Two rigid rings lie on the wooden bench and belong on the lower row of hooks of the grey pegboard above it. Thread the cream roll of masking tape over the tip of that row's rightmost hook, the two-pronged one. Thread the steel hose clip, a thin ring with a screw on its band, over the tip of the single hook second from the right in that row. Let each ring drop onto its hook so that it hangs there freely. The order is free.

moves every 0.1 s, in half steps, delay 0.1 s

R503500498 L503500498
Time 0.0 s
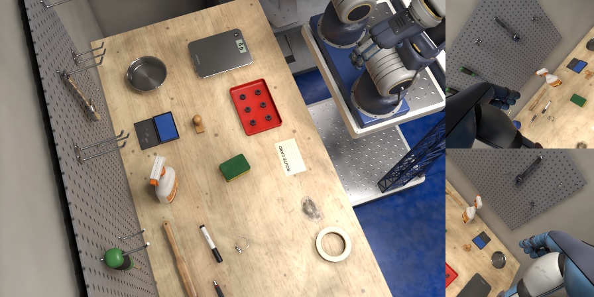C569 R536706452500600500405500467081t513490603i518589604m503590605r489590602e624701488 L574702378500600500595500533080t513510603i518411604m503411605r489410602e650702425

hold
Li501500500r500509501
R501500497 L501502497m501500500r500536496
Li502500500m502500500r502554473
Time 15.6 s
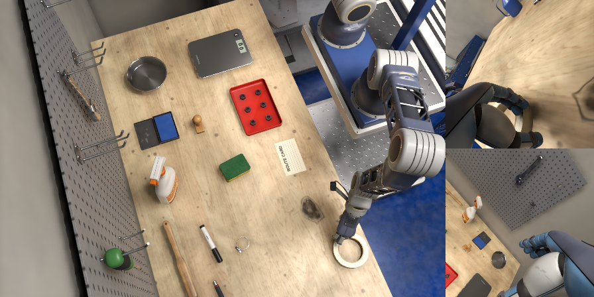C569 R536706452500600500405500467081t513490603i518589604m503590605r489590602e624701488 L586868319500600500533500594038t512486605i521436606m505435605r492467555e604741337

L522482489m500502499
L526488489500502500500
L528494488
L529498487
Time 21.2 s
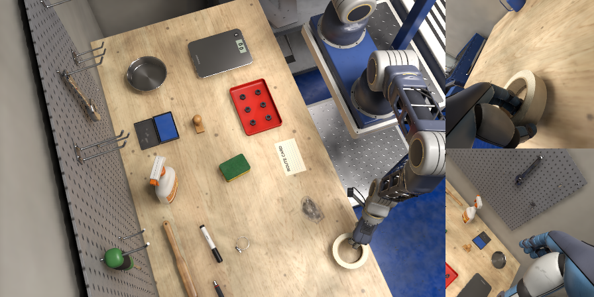C569 R536706452500600500405500467081t513490603i518589604m503590605r489590602e624701488 L597868313500600501536499593012t512473603i519447605m505448605r492464547e615741337

L495490496
hold
hold
hold
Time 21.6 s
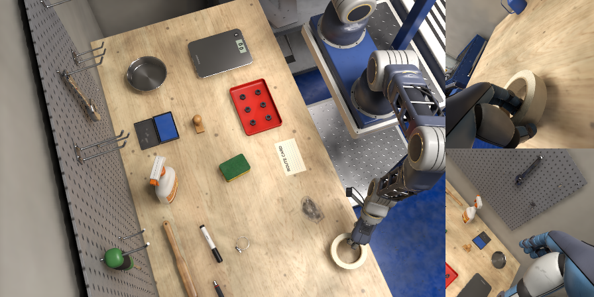C569 R536706452500600500405500467081t513490603i518589604m503590605r489590602e624701488 L596866313500600501536499593012t512473603i519447605m505448605r492464547e614739338

L501500497498500501500
L499500494
L493498493497502499500
L487496489495504499500t501495499m500504498r500499500
L482494485493506500500e496500500
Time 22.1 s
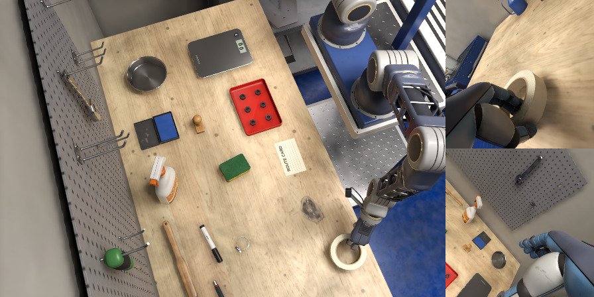C569 R536706452500600500405500467081t513490603i518589604m503590605r489590602e624701488 L595866312500600499537501593012t512473603i519447605m505448605r492464547e613739338

L480494482494506501500e496500500
L476492480491506501500e487500501
L468490478489508502500e479500501
L460488477488510503500e475500501
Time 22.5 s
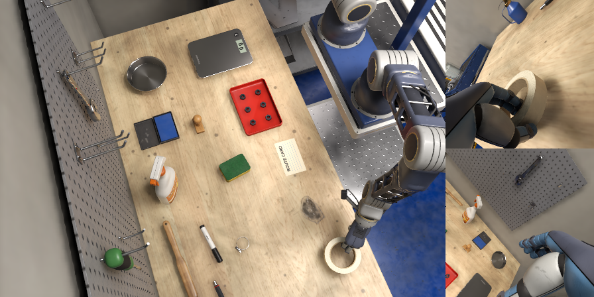C569 R536706452500600500405500467081t513490603i518589604m503590605r489590602e624701488 L590864308500600494541506591013t512473603i519447605m505448604r492463546e611739338

L455486476487512501500e473500502
L448482476485512502500
L442478474483512503500
L438476475483514503500
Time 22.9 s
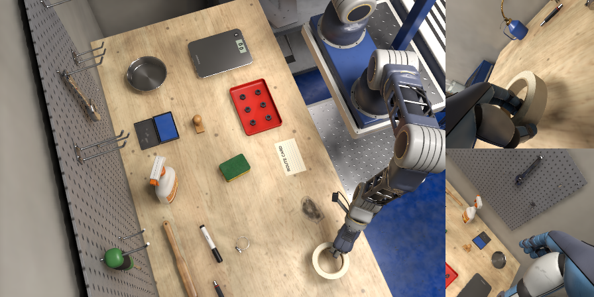C569 R536706452500600500405500467081t513490603i518589604m503590605r489590602e624701488 L579861303497599484548515586013t512473603i519448605m505448604r492463547e605739338

L435472479482516504500
L432470481482516504500
L430470482482514504500
L432472488483514506500
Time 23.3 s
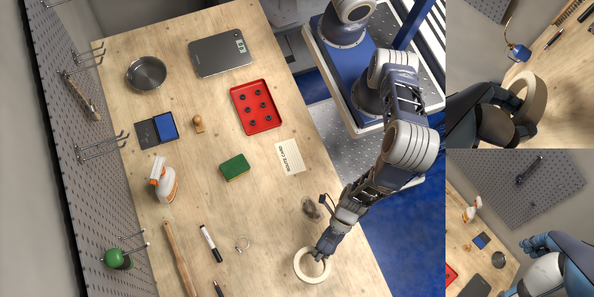C569 R536706452500600500405500467081t513490603i518589604m503590605r489590602e624701488 L564855298492595471557528577013t512473604i519448605m505448604r492463547e598738340

L432472492483514506500
L431470498483514506500
L430468505483514506500e476496510
L430464508482514509500
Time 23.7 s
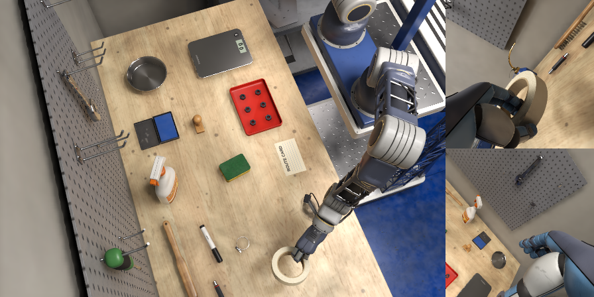C569 R535706452500600500405500467081t513490603i518589604m503590605r489590602e624701488 L548848296485590460563540566013t512473604i519448605m505448604r492463547e590738342

L428462509482516509500
L426462513484516508500
L425462515485514509500
L425462520485514509500
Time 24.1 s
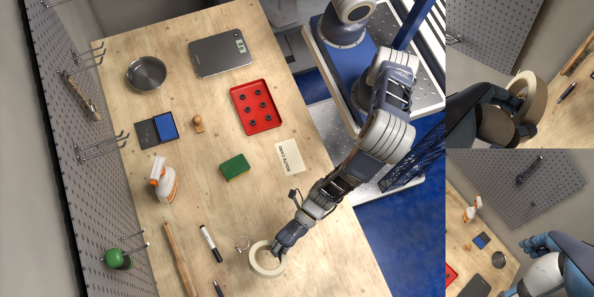C569 R535706452500600500405500467081t513490603i518589604m503590605r489590602e624701488 L531840299475583451568551553013t512473604i519448605m505448604r492463547e585737345

L429462525485514509500
L430462531486514511500
L431460533484514512500
L432462535484514512500
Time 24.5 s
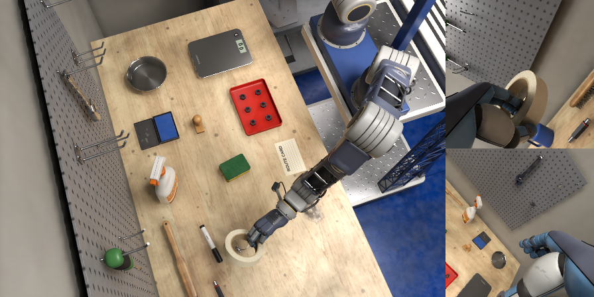C569 R535706452500600500405500467081t513490603i518589604m503590605r489590602e624701488 L514831304463575445569562539013t512473604i519448605m505448604r492463547e578736349

L432462539486514511500
L433460541487514513500
L436456544487512513500e477498516
L434456550487512513500
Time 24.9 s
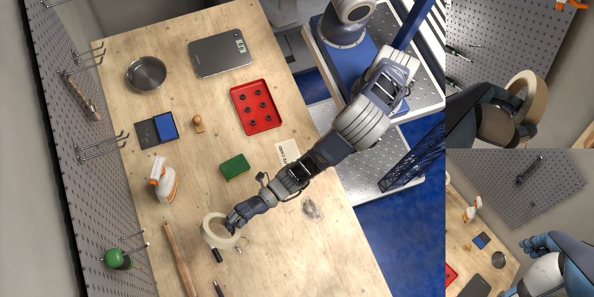C569 R535706452500600500405500467081t513490603i518589604m503590605r489590602e624701488 L498822313451565442566571524013t512473604i519448605m505448604r492463547e572736353

L434456552487514513500
L436454556488514515500
L438452559488514515500
L440452563488514515500
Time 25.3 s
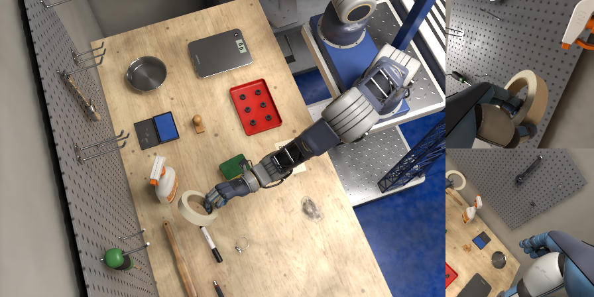C569 R535706452500600500405500467081t513490603i518589604m503590605r489590602e624701488 L483811325439554441560579510013t512474604i519448605m505448604r492463547e566735358

L442452566489512516500
L445452567491512515500
L446452568491512515500
L446452573491512515500e475502525
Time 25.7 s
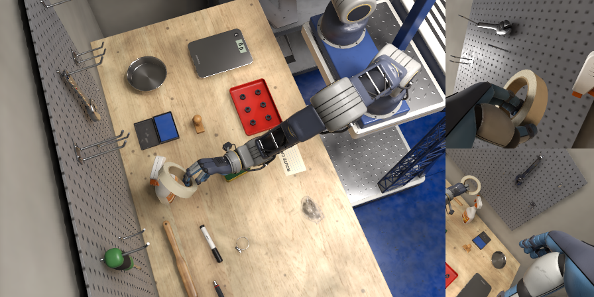C569 R535706452500600500405500467081t513490603i518589604m503590605r489590602e624701488 L469800340429541444551586498013t512474604i519448605m505448604r492463547e560734364

L448452576491514515500t502493499m499504499
L452450579492514517500
L453450580492512517500
L456450581492512517500
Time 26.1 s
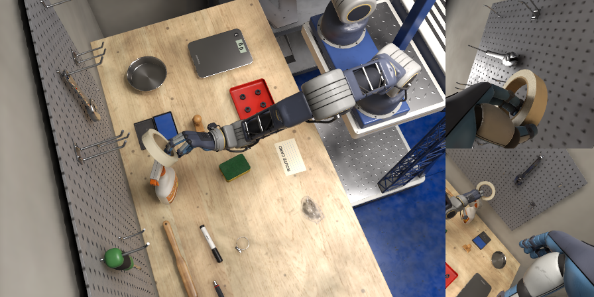C569 R535706452500600500405500467081t513490603i518589604m503590605r489590602e624701488 L456789357419529449540591487012t513474604i519448604m505449604r492463547e555734370

L459448582494512518500t501491498i500504500m500504499
L460448581494512518500
L462452580494512518500
L465454577494512518500e477510528
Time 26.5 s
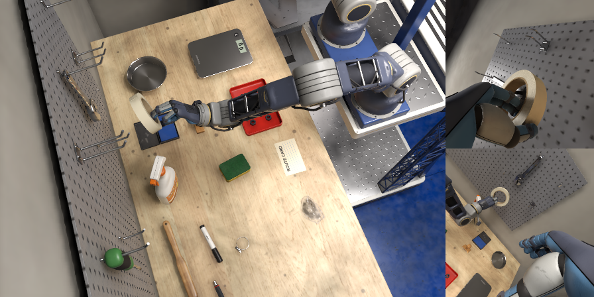C569 R535706452500600500405500467081t513490603i518589604m503590605r489590602e624701488 L446777376412515455527594479012t513474604i519448605m505449605r492463547e549734378

L470456574496510516500t500495498i500503499m500503499e479510527
L475458570498510515500t500496499i500502499m500502499r500501502e480508529
L477460566497510514500t500497499i500501499m500501499e483506529
L481464556497508511500t501497500r500501503
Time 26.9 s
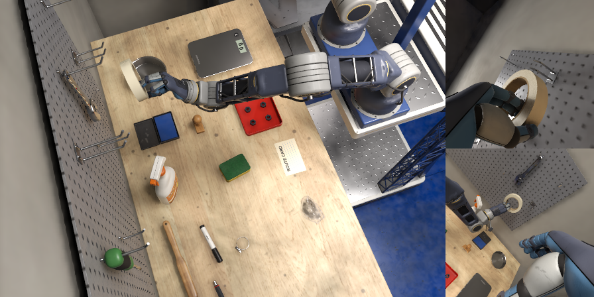C569 R535706452500600500405500467081t513490603i518589604m503590605r489590602e624701488 L439767393407503462513596475013t512475604i520449605m505449605r492464547e544736385

L486470551499506510500t501496499r500501503
L490474541499506510500t501492498i500502500m500502499r500501502
L493480535498506508500t502490497m500503499r500500499
L496484528500504507500i500503499
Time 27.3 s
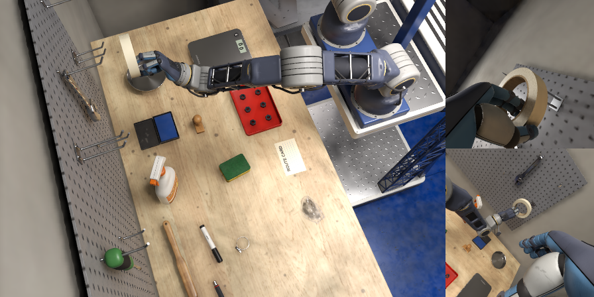C569 R535706452500600500405500467081t513490603i518589604m503590605r489590602e624701488 L434760405406495467504596473013t512475605i520449605m505449604r492465550e541738390

L497486523500504504500t501492498
L500488512500502504500t501493498r500499498
L501492506
L502498503t501491498m500504499
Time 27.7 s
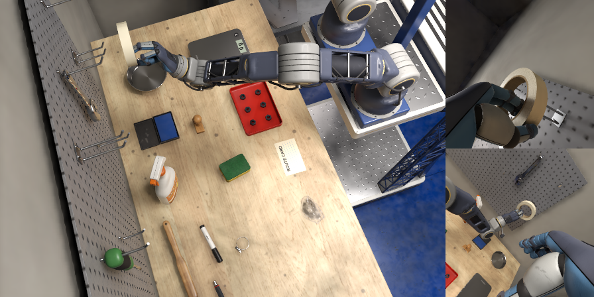C569 R535706452500600500405500467081t513490603i518589604m503590605r489590602e624701488 L433757411405491470499596472012t512474604i520449605m505449605r492465548e540738392

Lt501490497
hold
Lt501491497
Lt501492498
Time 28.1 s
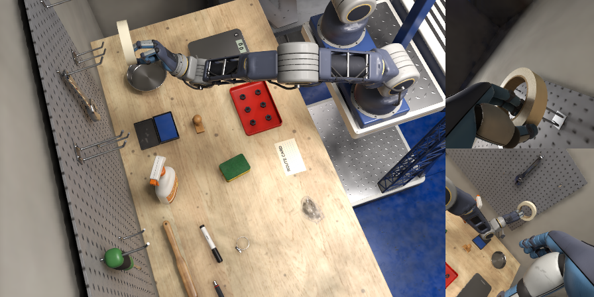C569 R535706452500600500405500467081t513490603i518589604m503590605r489590602e624701488 L433757411405490470499596472012t512474604i520449605m506449605r492464547e540739393

L503498498
L503496498
L505496497t502491498
hold
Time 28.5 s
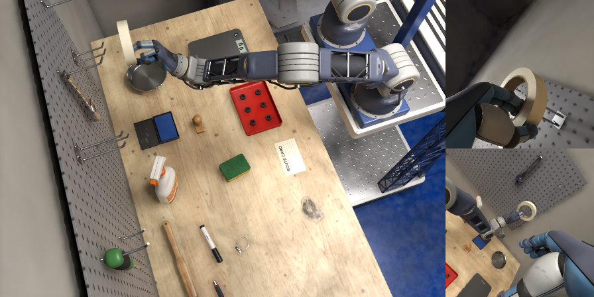C569 R535706452500600500405500467081t513490603i518589604m503590605r489590602e624701488 L433757411405490470499596472012t512474604i520449605m506449605r492464547e540738393

hold
Lt501493498i499502500m499503499
Lt501494498m499502499
Lt501495499r500500501
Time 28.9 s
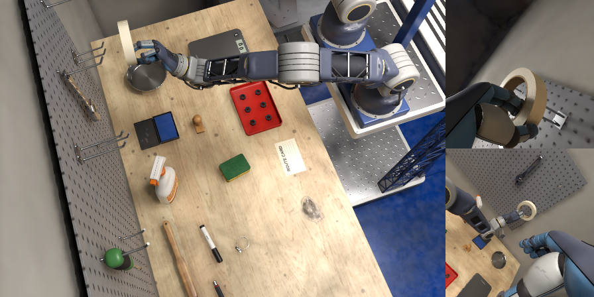C569 R535706452500600500405500467081t513490603i518589604m503590605r489590602e624701488 L433757411405490470499596472012t513474604i520449605m505449605r492464547e540738393

L502500499t501496499i500502500r500501502
L499502498501500497500t501495499m500501500
L496504498501498497500
L493504497501496497500t500495499r500500501
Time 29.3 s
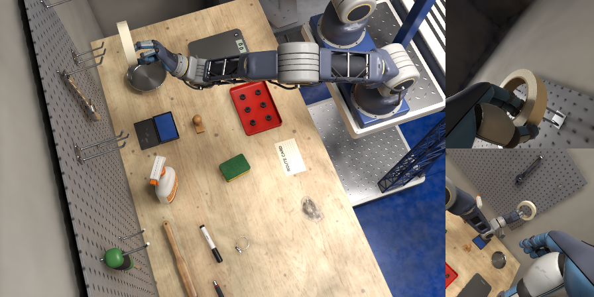C569 R535706452500600500405500467081t513490603i518589604m503590605r489590602e624701488 L433757411405491470500596472013t513475605i520449605m505450605r492465549e540738393

L490506495502496496500t500497499i500501499r500500502
L487506494502496496500i500500499m500501499
L484508493501494495500t501498500r500501502
L483506492503494493500t501495499r500501502
